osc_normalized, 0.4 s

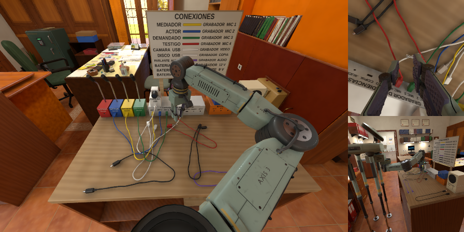R 718 -20 90, 8 4 -100, -48 87 -1, 26. Base. Head 0 41. Camera 240 0 502, 75 0 -66, 0 -100 0

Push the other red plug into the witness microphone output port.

[-0.136, -0.056, -0.034, -0.011, 0.024, 0.323, 0.56, 0.000, 0.000, 0.000, 0.000, 0.000]
